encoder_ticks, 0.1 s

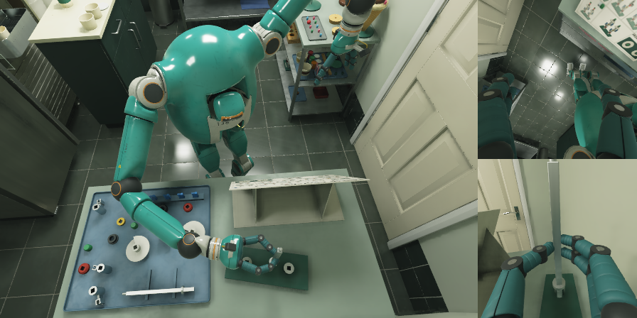R joints 43 50 -26 83 133 -27 16, 645 -185 216, 66 75 -1, 75 -66 1, 5, tips 0 -12 144, 12 11 146, -12 10 146. L joints 12 132 20 115 -43 89 -55, 300 321 360, 0 0 -100, 0 -100 0, 126, tips 0 75 145, 12 -74 147, -12 -74 147. Torso joints 481. Base. Camera 703 -310 939, -44 26 -86, 55 84 -3
2532,2619,1754,2991,3563,1743,2228,5,0,-12,144,12,11,146,-12,10,146,2182,3551,2270,3362,1554,3055,1420,126,0,75,145,12,-74,147,-12,-74,147,481,0,0,2048

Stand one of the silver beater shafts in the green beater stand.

2572,2580,1729,2949,3543,1754,2230,0,0,13,130,12,-11,135,-12,-12,134,2182,3550,2270,3362,1554,3055,1420,126,0,75,145,12,-74,147,-12,-74,147,481,0,0,2048
